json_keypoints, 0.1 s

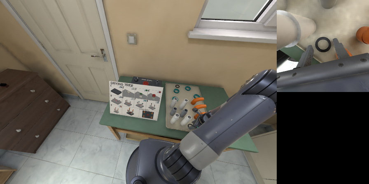R 346 -211 32, 10 15 -98, 82 -57 0, 53. Base. Head 10 51. Camera 16 165 769, 63 11 -77, 17 -99 0
{"arm": {"points": [334.9, -228.9, 150.1, 316.3, -190.7, 32.1, 376.4, -232.2, 31.8]}, "base": [0.0, 0.0, 0.000], "head": [0.169, 0.882]}

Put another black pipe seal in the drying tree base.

{"arm": {"points": [334.2, -229.2, 147.7, 311.6, -188.2, 29.7, 379.9, -235.5, 29.4]}, "base": [0.0, 0.1, 0.000]}
